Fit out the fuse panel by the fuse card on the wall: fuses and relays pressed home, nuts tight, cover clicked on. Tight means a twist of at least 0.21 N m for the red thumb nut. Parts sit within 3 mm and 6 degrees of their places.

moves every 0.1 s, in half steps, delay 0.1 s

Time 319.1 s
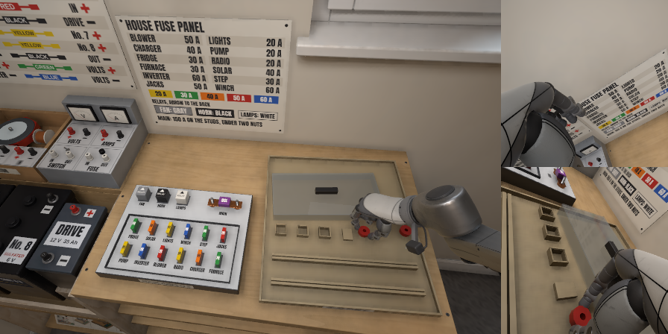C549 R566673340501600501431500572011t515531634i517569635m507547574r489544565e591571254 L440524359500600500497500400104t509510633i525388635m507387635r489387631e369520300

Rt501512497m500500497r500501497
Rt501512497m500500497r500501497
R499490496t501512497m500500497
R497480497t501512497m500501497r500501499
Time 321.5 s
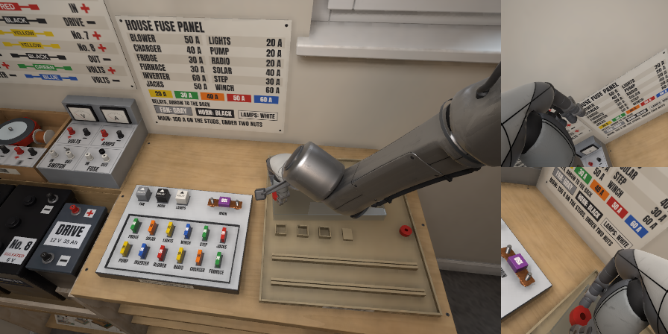C549 R509647352501600499479501598012t515531634i516569635m507548568r489547560e559528287 L439524359500600500497500400104t509510633i525388635m507387635r489387631e369520300

R407494517502522500500t500512497e439524536
R411498516500522500500t500511497e444532533
R417500515500520500500t500511497e449540527
R425498513502516500500t500511497e456542521
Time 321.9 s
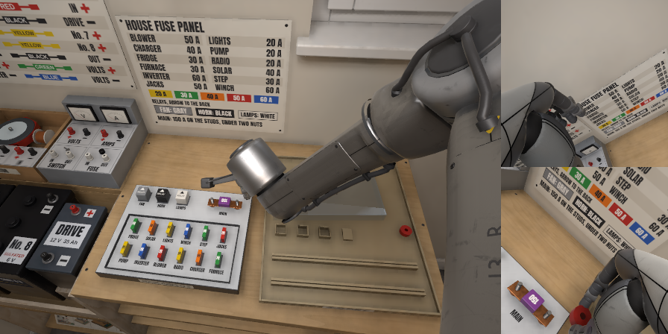C549 R491647357501600499495501600011t515531634i516569635m507548568r489547560e546532295 L439524359500600500497500400104t509510633i525388635m507387635r489387631e369519300

R433498511502514500500t500511497e457538519
R440496509502514500500t500511497
R450498506500512500500t499511497
R462500504500508500500t499511497
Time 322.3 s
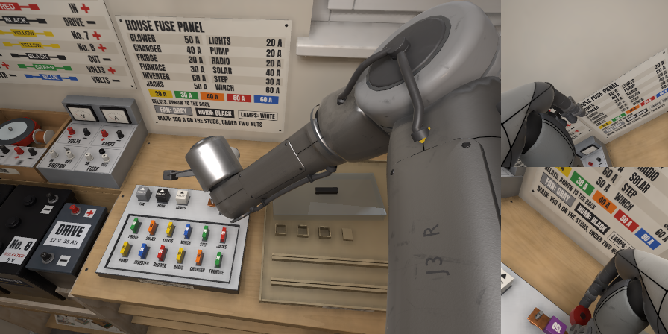C549 R477647360501600499506501600011t515531634i516569635m507548568r489547560e537538299 L439524359500600500497500400104t509510633i525388635m507387635r489387631e369520300

R470504503500506500500t499511497
R476514502502506500500t499511497
R480522503502506500500t499511497
R484526502t499511497
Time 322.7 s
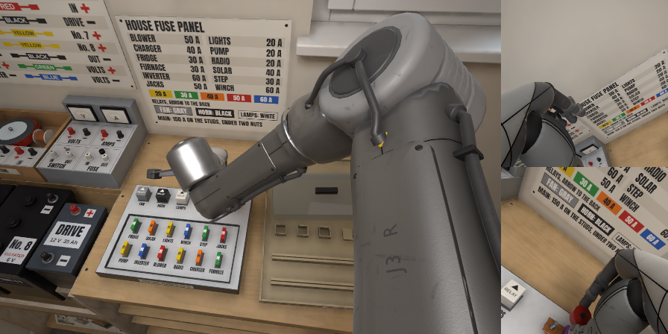C549 R471649361501600499511501599011t515531634i516569635m507548568r489547560e530540301 L439524359500600500497500400104t509510633i525388635m507387635r489387631e369520300

R488526501t499511497
R493524498500502500500t499511497
R499520496t499511497e487520505
R501518498t499511497
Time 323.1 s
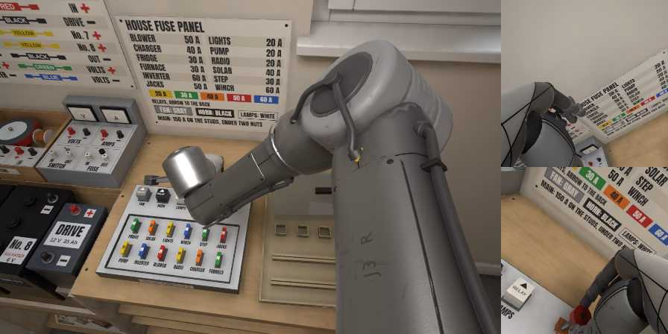C549 R469655361501600499513501599011t515531634i516569635m507548568r489547560e527546302 L439524359500600500497500400104t509510633i525388635m507387635r489387631e369520300

R501514498t499511497
R501508498t499511497
R501500498t499511497
Rt499511497
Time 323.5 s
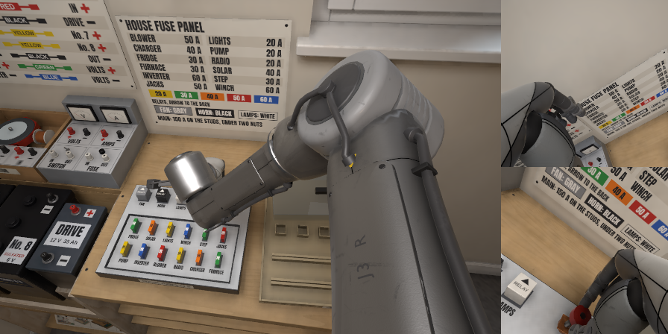C549 R469657362501600499513501599011t515531634i516569635m507548568r489547560e526549302 L439524359500600500497500400104t509510633i525388635m507387635r489387631e369520300

Rt499511497
R500498498t499511497
Rt499511497
Rt499511497
Rt498511497
Rt498511497
R501498498t498511497
R503498497t498511497
Rt498511497
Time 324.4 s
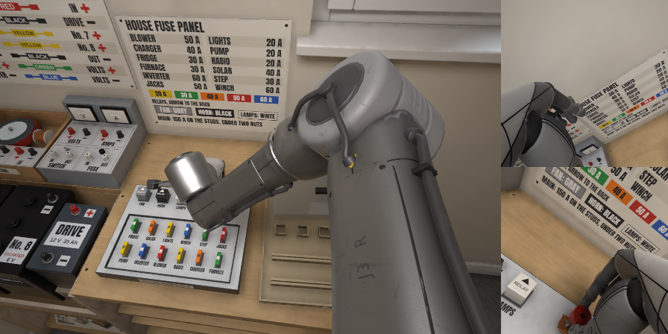C549 R469658362501600499513501599011t515531634i516569635m507548568r489547560e526549302 L439524359500600500497500400104t509510633i525388635m507387635r489387631e369520300

Rt498511497
Rt498511497
Rt498511497
Rt498511497i502488497
R498502499503500497500t498511497
R495504497505500497500t498511497
R497506497505500495500t498511497
